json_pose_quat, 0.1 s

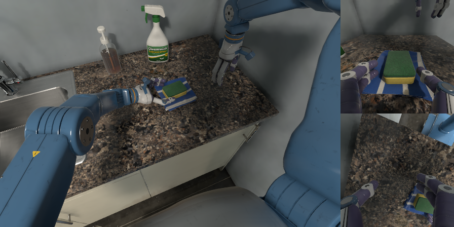R 550 -430 136, -8 -4 -100, -41 91 -1, 83, tips 0 -50 146, 12 49 147, -12 49 147. L 641 -221 34, 10 -94 -32, -99 -9 -6, 82, tips 0 50 146, 12 -49 146, -12 -49 146. Camera 147 -28 631, 52 -22 -82, -38 -92 1
{"right": {"position": [0.550, -0.430, 0.136], "rotation": [0.042, 0.209, -0.977, 0.013], "gripper": 0.083, "thumb": [0.000, -0.050, 0.146], "index": [0.012, 0.049, 0.147], "middle": [-0.012, 0.049, 0.147]}, "left": {"position": [0.641, -0.221, 0.034], "rotation": [0.373, 0.587, -0.563, 0.446], "gripper": 0.082, "thumb": [0.000, 0.050, 0.146], "index": [0.012, -0.049, 0.146], "middle": [-0.012, -0.049, 0.146]}}

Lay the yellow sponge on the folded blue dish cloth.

{"right": {"index": [0.012, 0.050, 0.147]}, "left": {"position": [0.640, -0.222, 0.034], "gripper": 0.083, "middle": [-0.012, -0.050, 0.146]}}
